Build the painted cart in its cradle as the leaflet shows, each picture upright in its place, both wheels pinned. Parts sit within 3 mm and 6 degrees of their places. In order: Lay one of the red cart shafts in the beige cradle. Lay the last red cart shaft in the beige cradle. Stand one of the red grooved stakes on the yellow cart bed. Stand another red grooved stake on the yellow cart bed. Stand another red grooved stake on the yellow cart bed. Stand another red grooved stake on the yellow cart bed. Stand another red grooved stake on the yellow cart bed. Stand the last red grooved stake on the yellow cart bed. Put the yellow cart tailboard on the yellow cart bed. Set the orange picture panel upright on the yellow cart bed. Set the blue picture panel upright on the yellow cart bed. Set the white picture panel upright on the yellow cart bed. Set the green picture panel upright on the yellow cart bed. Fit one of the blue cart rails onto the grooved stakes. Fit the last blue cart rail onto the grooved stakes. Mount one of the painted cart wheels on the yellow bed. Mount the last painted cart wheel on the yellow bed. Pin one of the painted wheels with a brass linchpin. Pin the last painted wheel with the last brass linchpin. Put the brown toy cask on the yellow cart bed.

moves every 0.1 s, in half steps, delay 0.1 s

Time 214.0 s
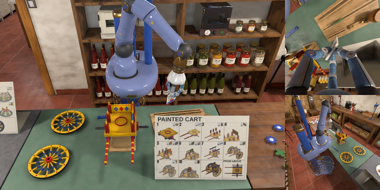C537 R530669475485599504565513425001t500487646i505504646m494504646e484566518

R404452464506470510500
R403460462508468509500
R403468459508468509500
R402474457508468509500
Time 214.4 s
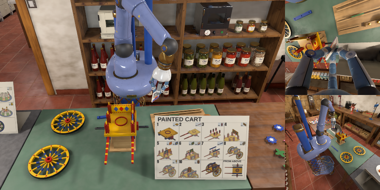C537 R509660468479598505579520443001t500487646i505504646m494504646e476563523

R401480456508466509500
R400484454510466508500
R401490456510466508500
R402498457511466510500
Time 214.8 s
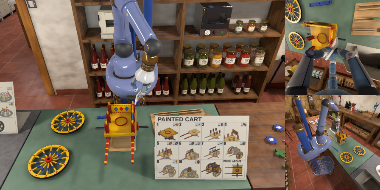C537 R488657459473596506590527466001t500487646i505504646m494504646e471563522

R401506456511468510500
R399510452510468508500
R400512454510468508500
R409516460510470508500
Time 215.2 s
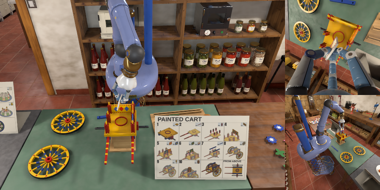C537 R464659449466594507594534493001t500487646i505504646m494504646e465565517

R437528471506478506500
R465536482502488503500
R489526493499494503500e489510486
hold
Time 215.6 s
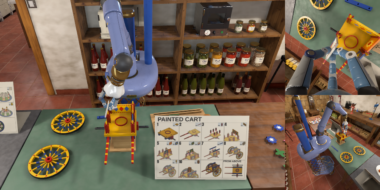C537 R457664446464593506593536502001t500487646i505504646m494504646e461568512

hold
R500500500
R500502500
R498512501501498502500
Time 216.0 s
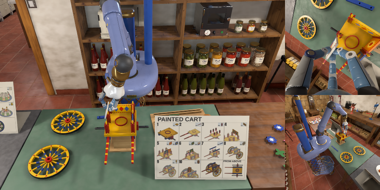C537 R457665446463593505593537502001t500487646i505504646m494504646e461568513

R498522501502494503500
R500524500501494506500
R502520499500496507500
R504516500500498504500
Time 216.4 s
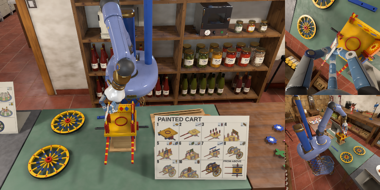C537 R457669446460591505591540506001t500487646i505504646m494504646e462570510

R503512501501498502500
R503508501500494500500
R504506502500492500500
R504504502500490500500
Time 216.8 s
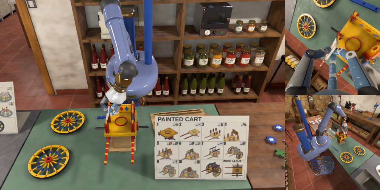C537 R458672447459591504591541510001t500487646i505504646m494504646e462570509

R506504501499490498500
R503502501497496499500
R502502499494502499500
R502502499493508500500
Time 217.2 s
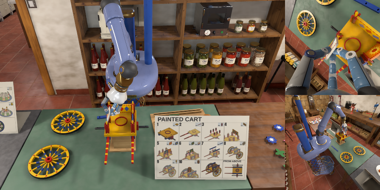C537 R458672446459591501591540512001t500487646i505504646m494504646e462569510

R501502502493512500500
R501502502492514498500
R500502500494512494500
R493500500498506485500
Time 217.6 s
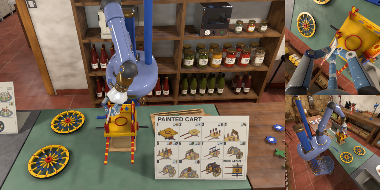C537 R459673446461592499592539501001t500487646i505504646m494504646e463569511

R486500500500500474500
R481500500500498467500
R480504498501498464500
R481506500500498467500
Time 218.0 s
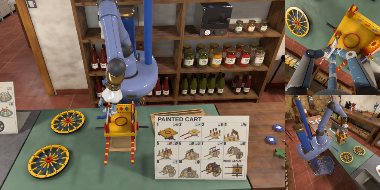C537 R456673446481598499598519501001t500487646i505504646m494504645e455568514

R486506500500498474500
R493504500
R497502499500500496500
R500500500
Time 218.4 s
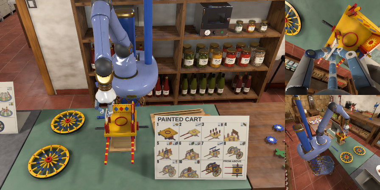C537 R454674446493600499600507502001t500487646i505504646m494504645e451568515

hold
hold
hold
R499520503
R500542504
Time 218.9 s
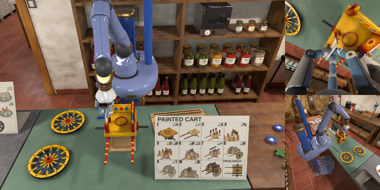C537 R454676447493600498600507502001t500487646i505504646m494504645e451569515

R502552503
R503546501
R500526500
hold
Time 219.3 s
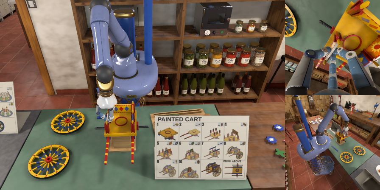C537 R454685447493600499600507502001t500487646i505504646m494504645e450572510

R500500500
hold
Rt500512494i488492491m513492491
R500500500500502500500t500504498i496497497m505497497
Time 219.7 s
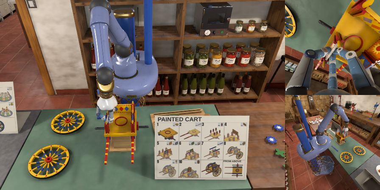C537 R454685447493600498600507502001t500487646i505504645m494504645e450571511

Rt500499500i501500500m499500500
R500500500500500500500t500499500i501500500m499500500
Rt500498500i501501500m498501500
Rt500498500i501501500m498501500
Rt500495500i506503500m494503500
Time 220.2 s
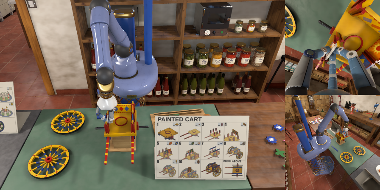C537 R454685447493600498600507502007t500484647i507505646m492505646e450571511

Rt500492499i510505500m491505500
Rt500495500
Rt500499500i507503501m494503501
R500496500t500501500
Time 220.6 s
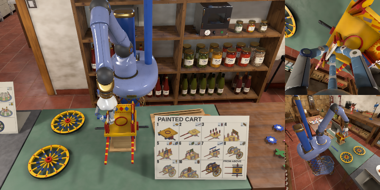C537 R454685447493600498600507502024t500478647i516510646m484510646e450571510

R500472500
R503444501500502500500m499500500
R520426513500512500500
R545422526499522498500
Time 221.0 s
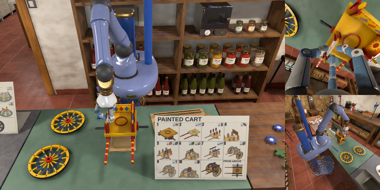C537 R455677447493600498600507500025t500479646i518510647m483510647e452568516

R566438534499530498500
R577460539501536497500
R580474542501540497500
R580480544501540497500
